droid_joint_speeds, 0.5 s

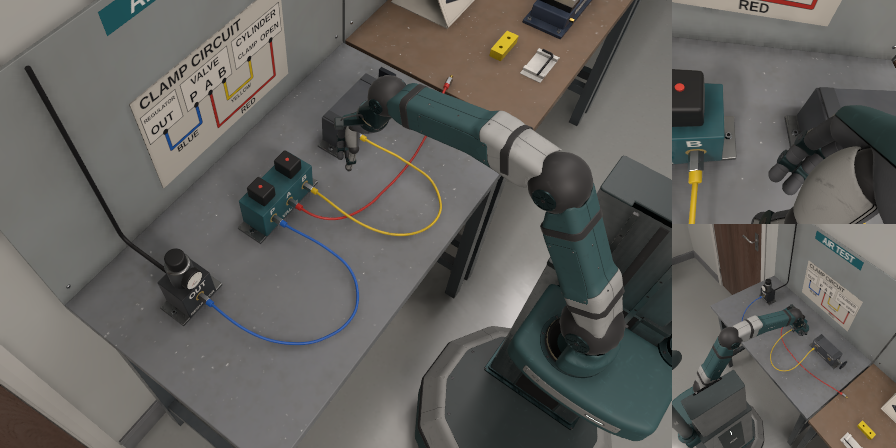R joints 94 23 81 53 39, 53 -596 126, 38 10 -92, -55 -77 -32, 27, tips 15 25 125, 21 68 126, 4 68 125. Torso joints 482. Base. Camera 740 -66 1238, -41 -34 -85, -62 78 -1

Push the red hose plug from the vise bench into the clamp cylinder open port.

[0.00, 0.00, 0.00, 0.00, 0.00, 0.71, 0.000, 0.000, 0.000, 0.000, 0.000, 0.000, 0.000, 0.000, 0.000, 0.000, -0.246, -0.003, 0.059]
